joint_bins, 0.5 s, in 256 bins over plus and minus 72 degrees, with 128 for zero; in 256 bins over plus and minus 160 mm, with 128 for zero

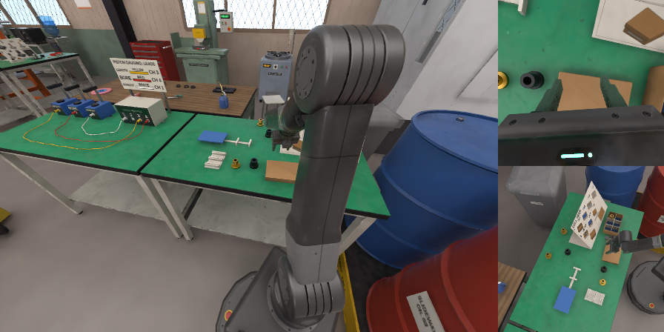R joints -43 27 92 -3 37 3, 501 314 124, 32 26 -91, 66 -75 2, 60. Torso joints 405. Base. Camera -103 51 602, 59 44 -68, 60 -80 0

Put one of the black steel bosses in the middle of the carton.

108 136 129 122 120 143 138 128 128 128 128
